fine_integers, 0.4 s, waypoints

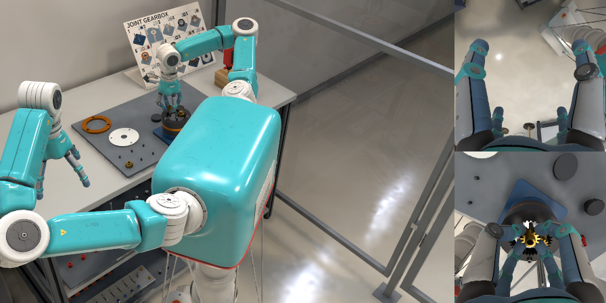R 340 -378 985, 0 0 -100, -65 -76 0, 21, tips 0 -17 122, 17 0 122, 0 17 122, -17 0 122. L 322 270 1204, 0 0 -100, 0 -100 0, 126, tips 0 73 123, 73 0 123, 0 -73 123, -73 0 123. Base. Camera -266 888 1947, 21 -74 -64, -94 -33 6
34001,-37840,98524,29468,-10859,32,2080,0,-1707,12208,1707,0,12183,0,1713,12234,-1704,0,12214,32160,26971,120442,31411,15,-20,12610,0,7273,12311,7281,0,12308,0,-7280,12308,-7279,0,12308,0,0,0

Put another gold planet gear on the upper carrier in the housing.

33994,-37944,98139,29479,-10859,35,596,0,-981,11834,704,-200,11691,0,589,11671,-717,-200,11731,32169,26966,120436,31411,13,-12,12610,0,7273,12311,7281,0,12308,0,-7280,12308,-7280,0,12308,4,0,-1
